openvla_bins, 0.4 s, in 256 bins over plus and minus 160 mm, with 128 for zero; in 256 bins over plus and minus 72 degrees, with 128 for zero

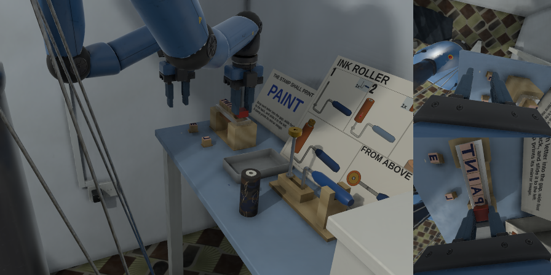R 97 -81 1065, -1 89 46, 92 -17 36, 28. L -87 -110 1160, -1 89 46, 92 -17 36, 38. Base. Camera 526, 1 -89 -46

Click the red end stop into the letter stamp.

127 129 130 128 128 128 55 128 128 128 128 128 128 103 128 128 128
